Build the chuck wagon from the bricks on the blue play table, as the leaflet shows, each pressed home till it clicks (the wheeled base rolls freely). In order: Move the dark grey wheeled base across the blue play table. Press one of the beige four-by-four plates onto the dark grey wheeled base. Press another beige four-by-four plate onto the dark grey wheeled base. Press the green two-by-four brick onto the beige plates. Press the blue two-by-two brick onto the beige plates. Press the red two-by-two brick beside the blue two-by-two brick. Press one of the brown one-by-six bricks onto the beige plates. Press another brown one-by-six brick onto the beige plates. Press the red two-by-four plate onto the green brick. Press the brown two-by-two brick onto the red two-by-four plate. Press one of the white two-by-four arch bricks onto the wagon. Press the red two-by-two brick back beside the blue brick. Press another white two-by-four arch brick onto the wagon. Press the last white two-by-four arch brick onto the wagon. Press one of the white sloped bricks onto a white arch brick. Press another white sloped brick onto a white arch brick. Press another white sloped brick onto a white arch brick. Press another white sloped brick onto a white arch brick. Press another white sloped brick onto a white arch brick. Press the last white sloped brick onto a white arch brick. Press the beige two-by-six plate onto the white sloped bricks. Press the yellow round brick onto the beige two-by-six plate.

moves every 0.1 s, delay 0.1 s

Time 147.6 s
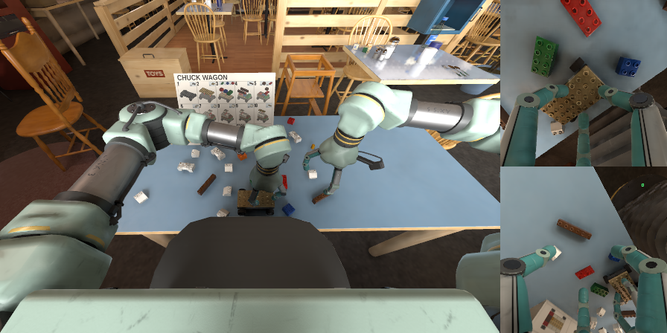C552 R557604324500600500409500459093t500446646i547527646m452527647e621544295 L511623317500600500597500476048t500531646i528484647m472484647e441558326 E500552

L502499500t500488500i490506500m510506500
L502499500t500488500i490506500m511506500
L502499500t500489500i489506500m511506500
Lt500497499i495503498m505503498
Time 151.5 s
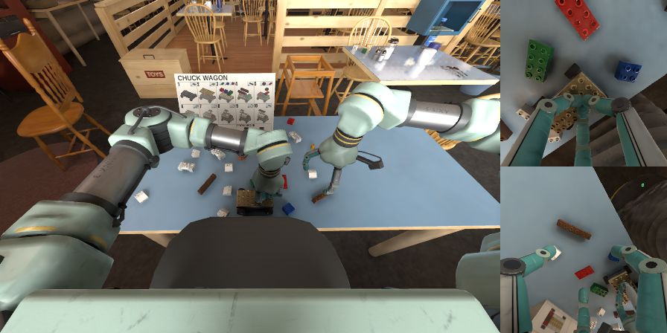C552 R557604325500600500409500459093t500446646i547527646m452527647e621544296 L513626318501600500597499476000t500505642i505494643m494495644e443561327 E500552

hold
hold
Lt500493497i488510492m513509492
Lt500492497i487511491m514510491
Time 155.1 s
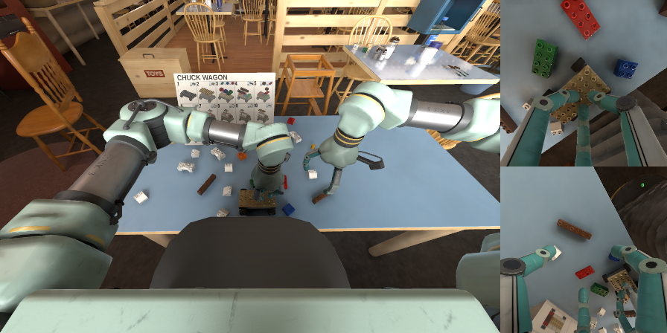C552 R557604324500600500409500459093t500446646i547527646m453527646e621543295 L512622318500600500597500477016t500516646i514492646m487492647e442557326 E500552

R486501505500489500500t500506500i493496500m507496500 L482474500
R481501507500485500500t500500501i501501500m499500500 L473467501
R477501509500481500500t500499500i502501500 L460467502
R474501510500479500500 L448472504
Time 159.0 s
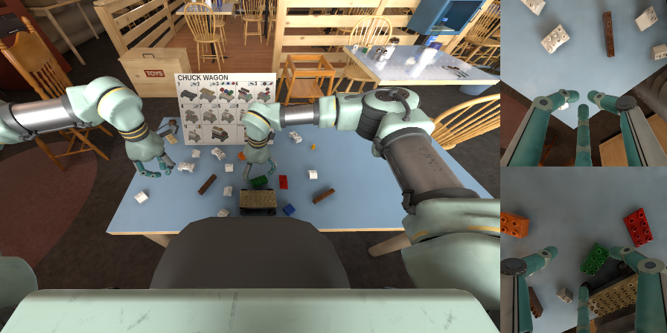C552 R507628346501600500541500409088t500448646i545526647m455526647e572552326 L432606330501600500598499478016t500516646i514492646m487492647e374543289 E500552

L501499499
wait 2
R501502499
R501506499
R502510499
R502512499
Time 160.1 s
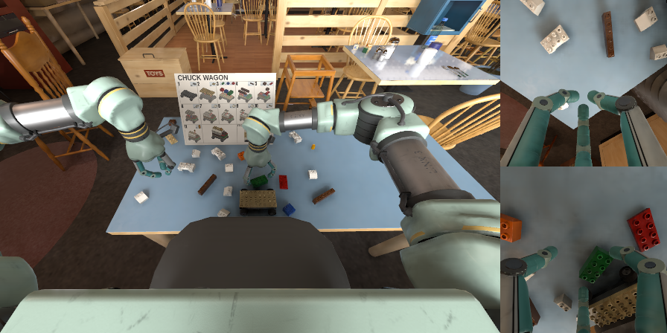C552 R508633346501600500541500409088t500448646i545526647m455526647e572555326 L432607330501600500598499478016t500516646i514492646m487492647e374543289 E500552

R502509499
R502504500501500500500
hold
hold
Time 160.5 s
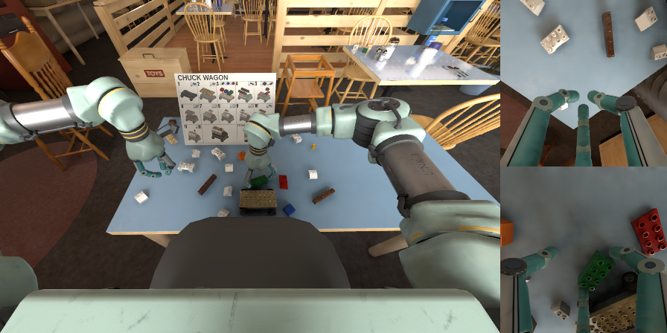C552 R508637346501600500541500409088t500448646i545526647m455526647e572557326 L432607330501600500598499478016t500516646i514492646m487492647e374543289 E500552

hold
Rt500504500i496498500m504498500
Rt500512500i490494500m511494500
Rt500512500i490494500
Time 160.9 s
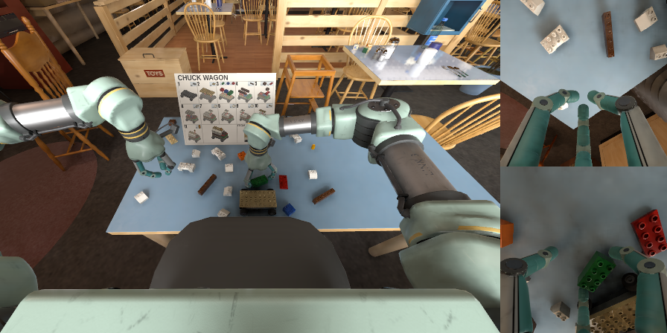C552 R508637346501600501541500409083t500450646i543525647m457525647e572557326 L432607330501600500598499478016t500516646i514492646m487492647e374543289 E500552

Rt500504500i498498500m502499500
Rt500504499i492496498m508496498
Rt500513496i480489494m520489494
Rt500522493i469483488m531483488
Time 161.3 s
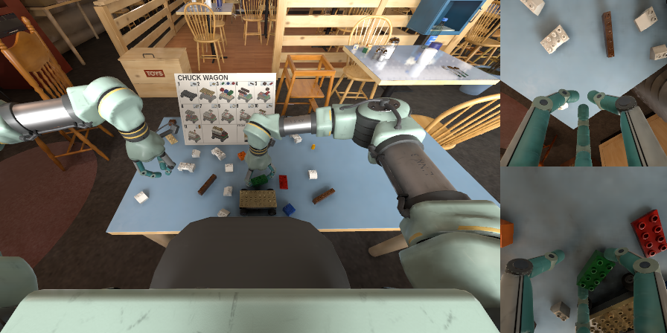C552 R508637346501600501541500409067t500460646i538520646m462520646e572557326 L432607330501600500598499478016t500516646i514492646m487492647e374543289 E500552

Rt500519493i467485487m533485487
Rt500507498i472491491m528492491
Rt500484506i496508502m504508502
Ri495510503m505510503
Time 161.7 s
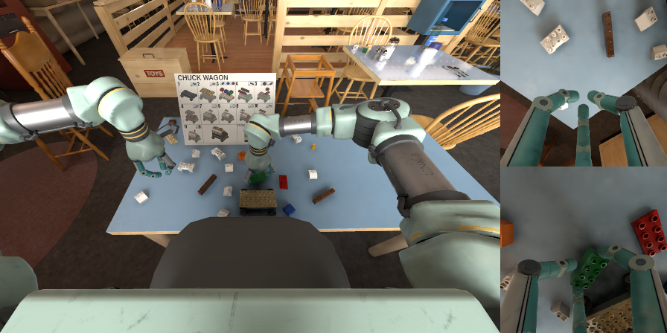C552 R508637346501600501541500409049t500479640i537509645m463509645e572557326 L432607330501600500598499478016t500516646i514492646m487492647e374543289 E500552

Ri494510502m506509502
Ri492505500m507505500
Ri490504499m509504499
Rt500500501i489502499m510503499
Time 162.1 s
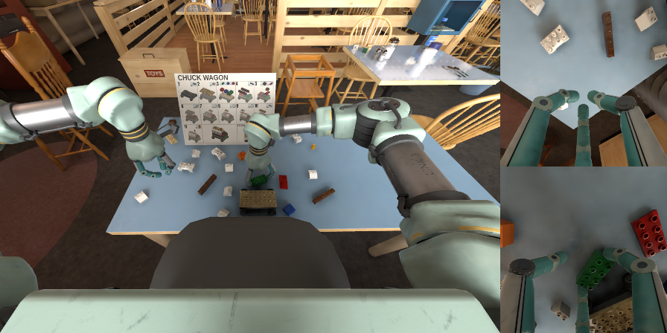C552 R508637346501600500541500409066t500463646i538521648m462520648e572557326 L432607330501600500598499478016t500516646i514492646m487492647e374543289 E500552

Ri489500499m511501499
Ri488499498m513500498
Ri487498498m514499498
R501498498i486497498m514498498
R500495498i485496497m515497497
R500491498500501500500i484496497m516496497
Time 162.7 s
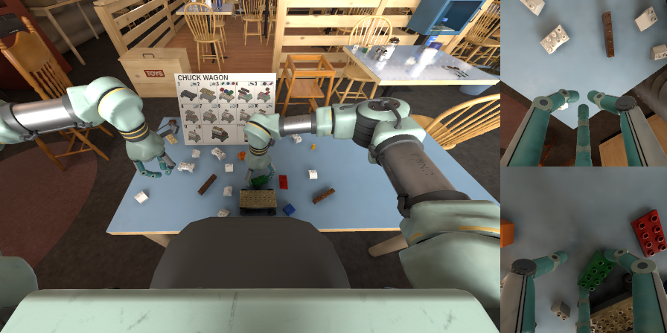C552 R508637346501600500541500409067t500463647i537522648m463522648e572557326 L432607330501600500598499478016t500516646i514492646m487492647e374543289 E500552

R500487499500504501500i483495496m517496496
R500485499500510501500i482495496m518495496
R501484499500517500500i481495496m519495496
R501483499500522500500i480495495m520495495
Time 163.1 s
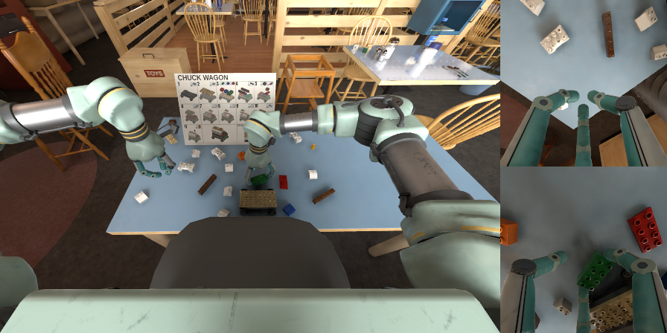C552 R508634346500600500537500407065t500463647i537520647m463521647e573556326 L432607330501600500598499478016t500516646i514492646m487492647e375543289 E500552

R502482499500524500500i479495495m521495495
R502481497500524500500m521494495
R503482495500525500500i478496494m522495494
R505484493500525500500i477495494m523495494
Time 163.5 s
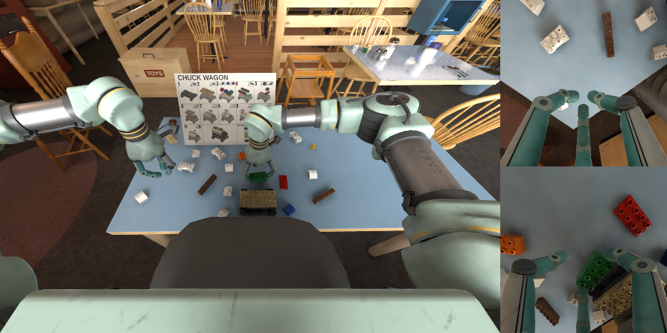C552 R508629346500600500514500401065t500463647i537519647m463520647e574554325 L432607330501600500598499478016t500516646i514492646m487492647e374543289 E500552

R506486491500525500500i476495494m524495494
R508490488500525500500i475496494m525495494
R508493486500524500500i475496493m526495493
R509496485500524500500i474496493
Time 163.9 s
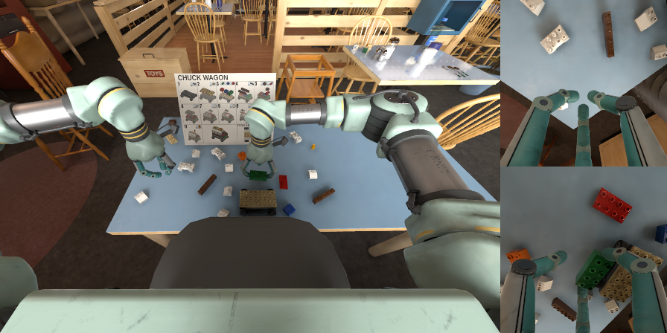C552 R510625343501600500487500401064t500463647i537519647m463519647e576553325 L432607330501600500598499478016t500516646i514492646m487492647e374543289 E500552

R509497485500524500500i473495493m527495493
R509498484500525500500i472495492m528495492
R509499485500525500500i471495492m529495492
R509500484500525500500m530495492
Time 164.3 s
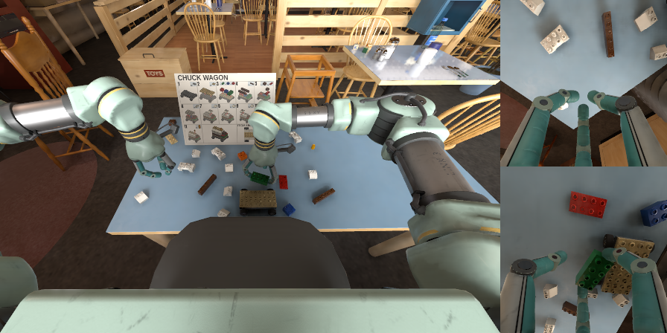C552 R512624339501600500461500408064t500463647i537519647m463519647e580554324 L432607330501600500598499478016t500516646i514492646m487492647e374543289 E500552

R510500485500525500500i470495491m530495491
R510499485500525500500i469495491m531494491
R510499485500525500500i468495491m532494491
R510499485500525500500i468495490m533494490
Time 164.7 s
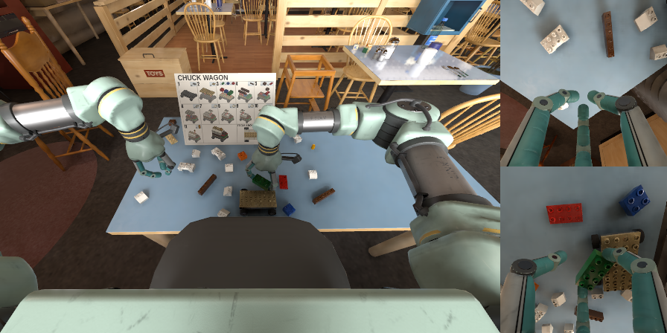C552 R515624335501600500438500422064t500463647i537519647m463519647e583557323 L432607330501600500598499478016t500516646i514492646m487492647e374543289 E500552

R510499485500525500500i467495490
R510499485500524500500i466495489m534494489
R510500484500524500500i465495489
R510500484500524500500m535494489
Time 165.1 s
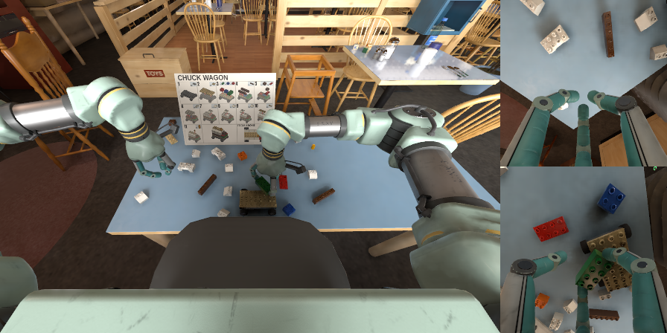C552 R517624330501600500419500441064t500463647i537519647m464519647e587559322 L432607330501600500598499478016t500516646i514492646m487492647e374543289 E500552

R509499484500525500500i464495488m536494488
R509498485500525500500i463494488
R509499485500525500500i462494487m537494487
R510499485500525500500m538494487
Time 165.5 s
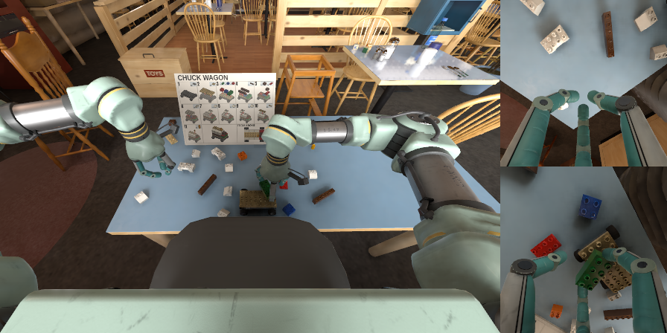C552 R520624326501600500406501465064t500463647i537519647m464519647e590562320 L432607330501600500598499478016t500516646i514492646m487492647e374543289 E500552

R510499485500524500500i461494487
R510499485500520500500i460494486m539494486
R509499487500515500500m540494486
R507499489i459494485m540494485
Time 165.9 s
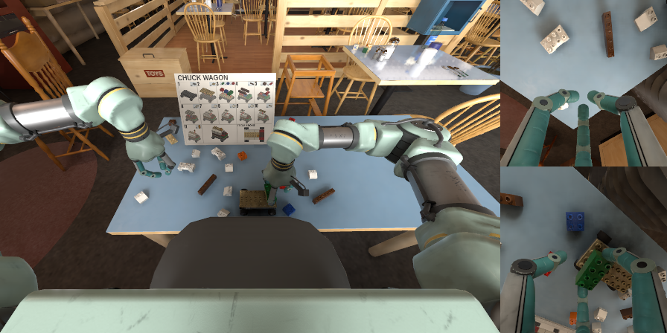C552 R523624321501600500401501490063t500463647i536519647m464519647e593565318 L432607330501600500598499478016t500516646i514492646m487492647e374543289 E500552

R506499491m541494485
Ri458494485
R502499496500501500500i457494484m542493484
R501499498m543493484
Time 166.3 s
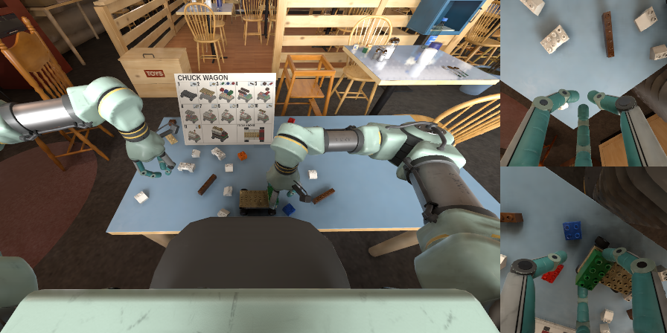C552 R525624319501600500400501497063t500463647i536519647m464519647e595567317 L432607330501600500598499478016t500516646i514492646m487492647e374543289 E500552

Ri456494483m543493483
Rm544493483
hold
Ri456494482m544494482
R500501500500500501500
R499503501500500502500i455494482m545494482
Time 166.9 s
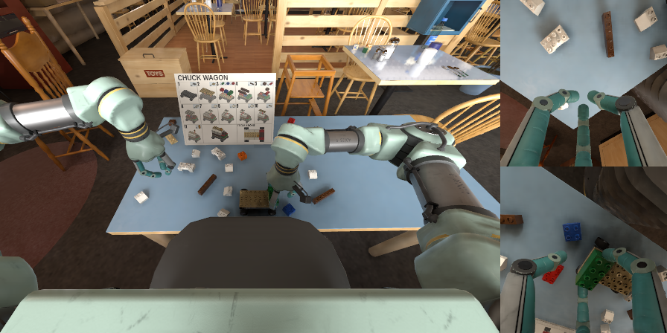C552 R525624318501600500400501498063t500463647i536519647m464519647e595567317 L432607330501600500598499478016t500516646i514492646m487492647e374543289 E500552

R499504502500500503500
R499504501500500503500
Ri455494482
Rm545495482
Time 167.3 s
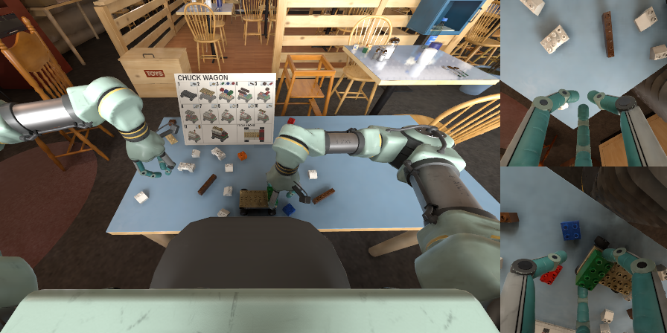C552 R524626319498600499400498498064t500463647i536519647m464519647e596568316 L432607330501600500598499478016t500516646i514492646m487492647e374543289 E500552

R500500499500500501500i455495482
hold
hold
hold
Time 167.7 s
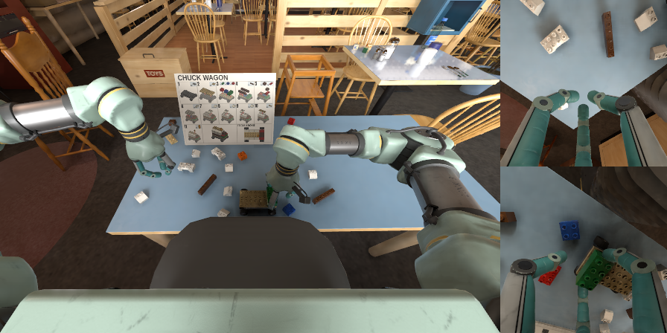C552 R524626319497600499400497498064t500463647i536520647m464520647e596569316 L432607330501600500598499478016t500516646i514492646m487492647e374543289 E500552

hold
R501499499500501500500m546495481
Rm546496481
R501500499i454495481
R500500499
R500501499
